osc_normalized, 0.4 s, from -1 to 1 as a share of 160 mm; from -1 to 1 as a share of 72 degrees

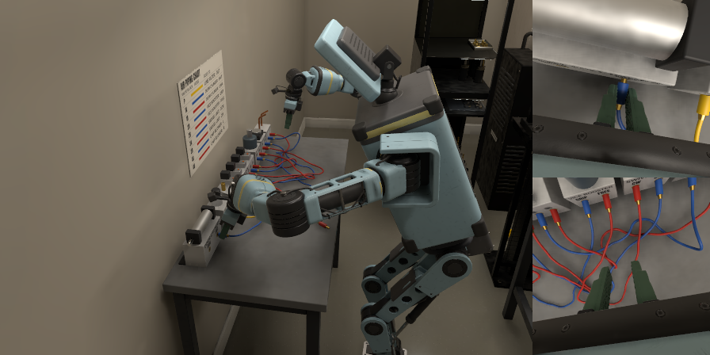R 498 -431 189, 18 0 -98, 1 -100 0, 28. L 597 210 48, 41 0 -91, 0 -100 0, 13. Base. Camera 148 1340 916, 22 -85 -48, -97 -23 -4

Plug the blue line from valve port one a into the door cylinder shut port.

[0.000, 0.000, 0.000, 0.000, 0.000, 0.000, 0.48, 0.078, 0.001, -0.001, 0.001, -0.011, 0.004, 1.00, -0.002, 0.000, 0.000]
